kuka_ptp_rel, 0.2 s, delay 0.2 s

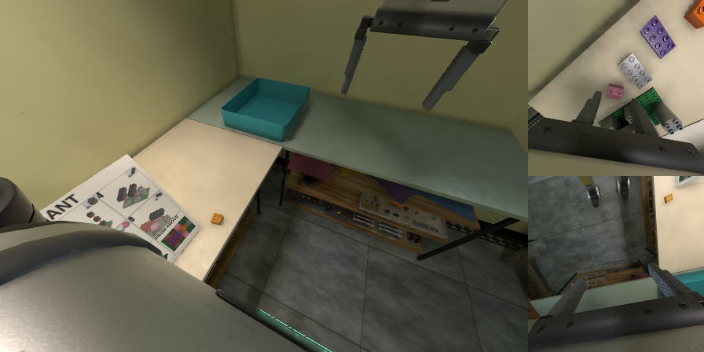R joints 104 11 -71 77 -81 114 -110, 444 -24 1219, 0 0 -100, 0 100 0, 110. L joints 73 108 -145 53 -27 45 -46, -25 727 839, 0 0 -100, 64 -77 0, 50. Torso joints 477. Base. Head 25 50. Camera 110 33 1346, 58 27 -77, 42 -91 0

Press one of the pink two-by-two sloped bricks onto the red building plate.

R: PTP_REL {A1 0.02, A2 0.07, A3 0.05, A4 0.21, A5 0.05, A6 0.01, A7 0.15}
L: PTP_REL {A1 8.76, A2 2.01, A3 -1.61, A4 -2.44, A5 -7.98, A6 2.19, A7 1.77}
